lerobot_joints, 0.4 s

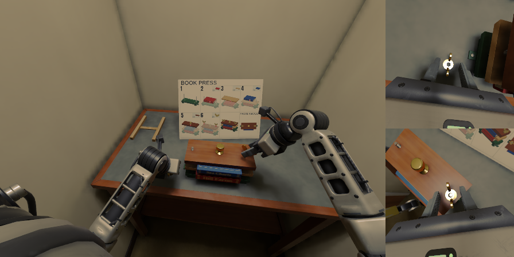R joints 47 6 -36 80 50 -89 -32, 527 15 147, 15 49 -86, 96 -29 0, 46. L joints -8 10 0 123 -1 -87 22, 393 280 39, 47 15 -87, 30 -95 0, 44. Torso joints 440. Base. Head 26 40. Camera 116 38 543, 69 34 -64, 44 -90 0
{"right_j1.pos": 46.6, "right_j2.pos": 6.3, "right_j3.pos": -36.0, "right_j4.pos": 79.9, "right_j5.pos": 50.0, "right_j6.pos": -88.6, "right_j7.pos": -32.0, "right_grip.pos": 42, "left_j1.pos": -8.5, "left_j2.pos": 10.2, "left_j3.pos": -0.3, "left_j4.pos": 123.2, "left_j5.pos": -0.6, "left_j6.pos": -87.1, "left_j7.pos": 21.8, "left_grip.pos": 40, "t1.pos": 439.7, "forward.pos": 0.0, "left.pos": 0.0, "turn_left.pos": 0.0, "pan.pos": 26.3, "tilt.pos": 39.7}

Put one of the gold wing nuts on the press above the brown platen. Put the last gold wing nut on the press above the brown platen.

{"right_j1.pos": 46.6, "right_j2.pos": 6.4, "right_j3.pos": -36.0, "right_j4.pos": 79.9, "right_j5.pos": 50.1, "right_j6.pos": -88.6, "right_j7.pos": -32.0, "right_grip.pos": 42, "left_j1.pos": -9.2, "left_j2.pos": 9.9, "left_j3.pos": -0.6, "left_j4.pos": 120.2, "left_j5.pos": -1.2, "left_j6.pos": -83.3, "left_j7.pos": 22.2, "left_grip.pos": 40, "t1.pos": 439.8, "forward.pos": 0.1, "left.pos": -0.1, "turn_left.pos": 0.0, "pan.pos": 26.3, "tilt.pos": 39.7}
